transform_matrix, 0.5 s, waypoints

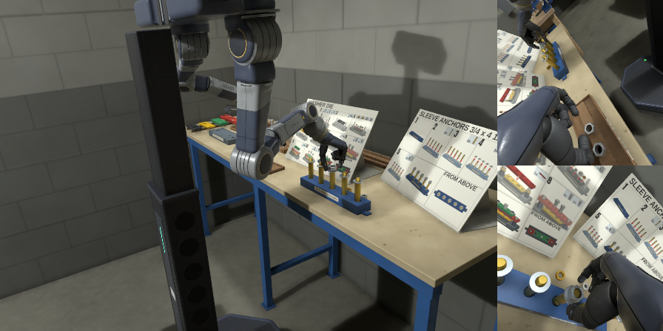R 442 -73 121, 0 -1 -100, 98 -17 1, 24, tips 15 20 124, 15 74 125, 7 43 70, -10 42 60, -22 41 54. L 384 371 101, 0 0 -100, 0 100 0, 19, tips 17 -23 107, 17 -71 108, 6 -43 74, -10 -40 66, -21 -39 59. Base. Camera -357 -979 595, 43 83 -35, 87 -48 -8
right matrix: 0.174 0.985 0.004 0.442 0.985 -0.174 -0.007 -0.073 -0.006 0.006 -1.000 0.121; gripper: 0.024; thumb: 0.015 0.020 0.124; index: 0.015 0.074 0.125; middle: 0.007 0.043 0.070; ring: -0.010 0.042 0.060; little: -0.022 0.041 0.054
left matrix: -1.000 -0.003 -0.001 0.384 -0.003 1.000 0.002 0.371 0.001 0.002 -1.000 0.101; gripper: 0.019; thumb: 0.017 -0.023 0.107; index: 0.017 -0.071 0.108; middle: 0.006 -0.043 0.074; ring: -0.010 -0.040 0.066; little: -0.021 -0.039 0.059
base: 0.000 0.000 0.000

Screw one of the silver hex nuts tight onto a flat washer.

right matrix: -0.277 0.961 -0.002 0.442 0.961 0.277 -0.004 -0.072 -0.003 -0.003 -1.000 0.121; gripper: 0.025; thumb: 0.015 0.019 0.124; index: 0.015 0.075 0.125; middle: 0.006 0.043 0.074; ring: -0.010 0.040 0.065; little: -0.022 0.040 0.059
left matrix: -1.000 -0.003 -0.001 0.384 -0.003 1.000 0.002 0.370 0.001 0.002 -1.000 0.101; index: 0.016 -0.071 0.107; middle: 0.006 -0.043 0.073; ring: -0.010 -0.040 0.065
